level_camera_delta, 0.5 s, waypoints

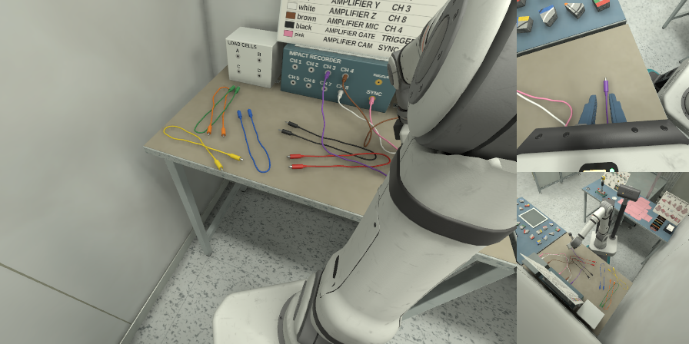R 370 401 367, 42 87 -28, -56 1 -83, 22. Base. Head -10 49. Camera 475, 0 76 65, 100 0 0

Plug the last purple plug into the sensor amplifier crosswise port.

R518534479500506500500 B500500500
